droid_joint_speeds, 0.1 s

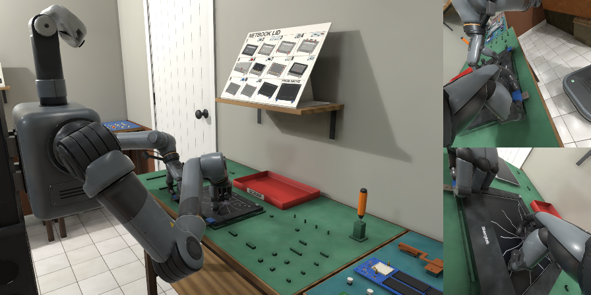R joints 23 26 -40 115 28 -73 15, 524 -9 7, 2 3 -100, 75 66 3, 21, tips 17 20 107, 26 72 109, 6 44 75, -13 40 67. L joints 19 63 -31 126 88 -65 -32, 434 141 11, -8 -4 -100, -17 99 -2, 13, tips 17 -25 108, 26 -65 109, 6 -44 71, -13 -41 64. Torso joints 590. Base. Camera -61 -906 502, 54 80 -25, 83 -56 -2

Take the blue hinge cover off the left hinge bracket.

[0.00, 0.00, 0.00, 0.00, 0.00, 0.00, 0.00, 0.77, 0.000, 0.000, 0.000, 0.000, 0.000, 0.000, 0.000, 0.000, 0.000, 0.000, 0.000, 0.000, 0.02, 0.01, 0.02, 0.03, 0.02, -0.02, 0.03, 1.00, 0.000, 0.000, 0.000, 0.000, 0.000, 0.000, 0.000, 0.000, 0.000, 0.000, 0.000, 0.000, 0.000, 0.000, 0.000, 0.00]
